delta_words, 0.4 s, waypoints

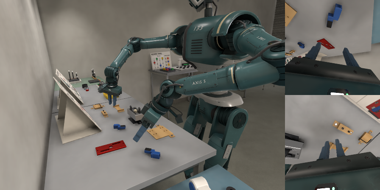R -211 334 990, -12 96 25, -91 -21 36, 20. L -28 321 571, -55 82 13, -33 -7 -94, 72. Base. Camera 421, -2 28 96, 100 7 0

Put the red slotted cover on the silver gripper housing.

R left 39 down 10 away 21 tipnear 3 ccw 43 tipright 11 L left 34 down 15 away 20 tipnear 30 cw 30 tipleft 7
